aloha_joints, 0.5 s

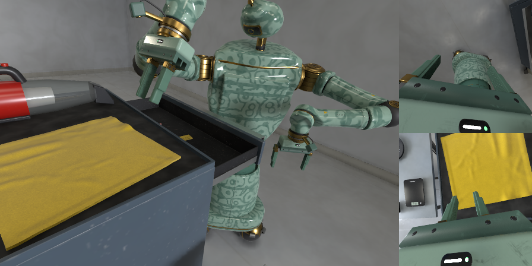R joints 110 35 -58 79 123 -157 -47, 649 -321 1105, 39 -30 -87, -61 -79 0, 36. L joints 92 44 -99 135 103 -102 125, 360 149 775, 0 0 -100, 0 -100 0, 110. Torso joints 202. Camera 1074 -196 1241, -89 -2 -45, -6 100 8
[1.605, 0.762, -1.724, 2.364, 1.790, -1.779, 2.185, 1.00, 1.927, 0.615, -1.016, 1.376, 2.142, -2.747, -0.825, 0.32, 0.202]

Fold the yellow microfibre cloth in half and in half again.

[1.612, 0.762, -1.722, 2.368, 1.797, -1.781, 2.189, 1.00, 1.896, 0.580, -1.177, 1.344, 2.077, -2.454, -0.921, 0.32, 0.200]
